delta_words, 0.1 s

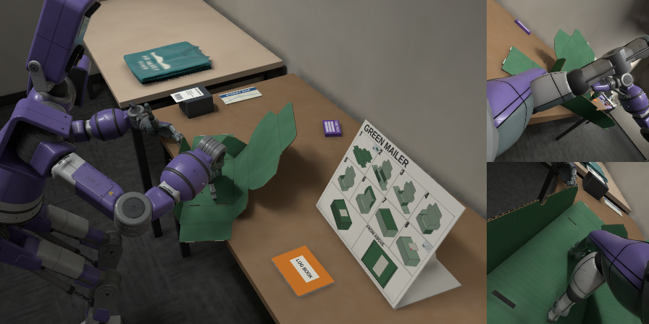R -165 1020 1344, 4 100 -2, -12 3 99, 96, tips 15 -12 123, 21 104 125, 4 105 125, -13 107 122. L -349 985 1560, 6 11 -99, -100 4 -6, 80, tips 123 -11 37, 22 -106 124, 4 -106 125, -13 -107 121. Base. Camera 1818, -4 57 82, 100 7 0

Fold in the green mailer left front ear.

R left 2 down 6 near 1 tipnear 1t500499500i500501500m501502500r500501500 L down 3 away 6 tipaway 0t500500501i500500500m500500501r500500500 B500500500
